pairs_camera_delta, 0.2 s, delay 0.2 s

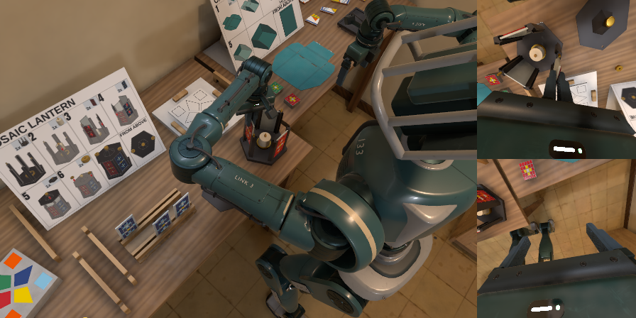R 350 -267 1124, -6 51 86, 74 -56 38, 110. L 36 -112 1088, -5 51 86, -95 24 -20, 5. Base. Camera 1039, 6 -51 -86

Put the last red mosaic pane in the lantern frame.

R: position x=+0 y=+0 z=+0 | L: position x=+0 y=+6 z=+9 rotation rx=-0.2 ry=-0.3 rz=+0.1 grip=-5 | base forward=+0 left=+0 turn_left=+0.0
